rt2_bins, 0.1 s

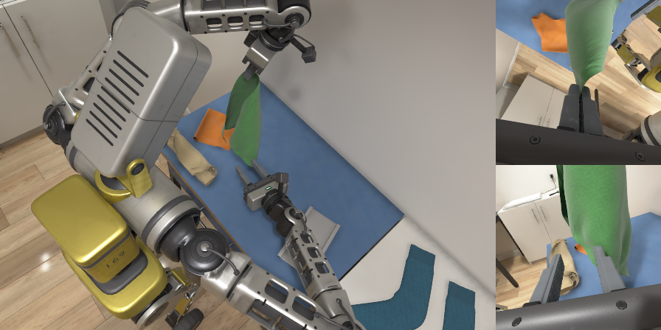R 332 -96 982, 29 93 -21, 96 -30 0, 39. L 401 -4 1221, -8 30 -95, -97 -26 0, 2. Base. Camera -84 -361 1789, 45 28 -85, 67 -73 11

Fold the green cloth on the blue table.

0 128 134 128 126 129 122 165 128 128 128 128 128 128 248 128 128 128
